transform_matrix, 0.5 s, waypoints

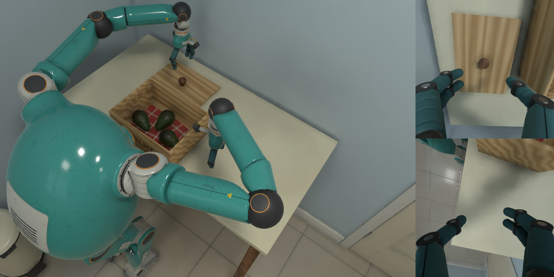R 313 -295 192, 1 0 -100, 94 33 1, 65, tips 0 -42 145, 12 41 146, -12 41 146. L 625 106 159, 0 -1 -100, -100 1 0, 76, tips 0 47 146, 12 -46 147, -12 -46 147. Base. Camera -207 -582 1135, 48 30 -82, 60 -80 6
right matrix: -0.328 0.945 0.006 0.313 0.945 0.328 0.000 -0.295 -0.002 0.006 -1.000 0.192; gripper: 0.065; thumb: 0.000 -0.042 0.145; index: 0.012 0.041 0.146; middle: -0.012 0.041 0.146
left matrix: -0.012 -1.000 -0.002 0.625 -1.000 0.012 -0.007 0.106 0.007 0.002 -1.000 0.159; gripper: 0.076; thumb: 0.000 0.047 0.146; index: 0.012 -0.046 0.147; middle: -0.012 -0.046 0.147
base: 0.000 0.000 0.000

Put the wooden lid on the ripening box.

right gripper: 0.066
left matrix: -0.011 -1.000 0.004 0.630 -1.000 0.011 -0.001 0.106 0.001 -0.004 -1.000 0.153; gripper: 0.075; thumb: 0.000 0.045 0.146; index: 0.012 -0.044 0.147; middle: -0.012 -0.044 0.147
